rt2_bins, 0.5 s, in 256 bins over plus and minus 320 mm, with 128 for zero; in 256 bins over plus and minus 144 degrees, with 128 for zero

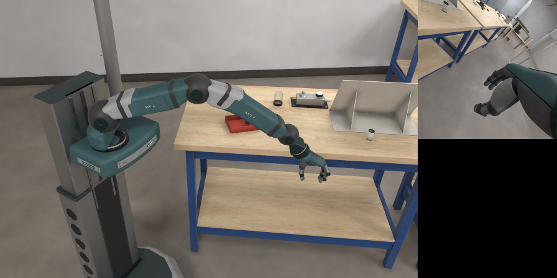R 695 395 987, 0 0 -100, 86 51 0, 50, tips 15 14 125, 21 79 126, 4 80 125. Base. Camera 989 -750 1960, -45 68 -58, 84 55 -1

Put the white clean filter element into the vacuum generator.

0 128 128 128 128 128 128 121 128 128 128 128 128 128 128 128 128 192 134 138
